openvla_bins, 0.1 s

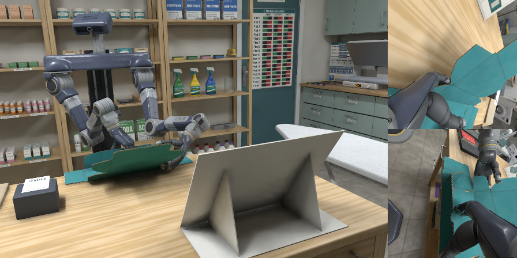R -314 127 1384, -23 94 26, 96 26 -9, 96, tips 12 -11 122, 21 106 124, 7 104 125, -13 107 122, -28 104 102. L -132 103 1282, -94 15 -30, -25 -91 33, 81, tips 15 1 124, 21 -94 126, 4 -96 126, -13 -96 121, -28 -96 106. Base. Camera 1347, -3 -97 -25

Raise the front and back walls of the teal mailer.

128 128 128 128 128 128 255 128 128 128 128 128 128 128 128 128 128 128 128 128 128 128 126 126 133 118 132 126 242 128 134 127 128 123 128 128 120 128 128 120 127 129 125 126 128 128 128
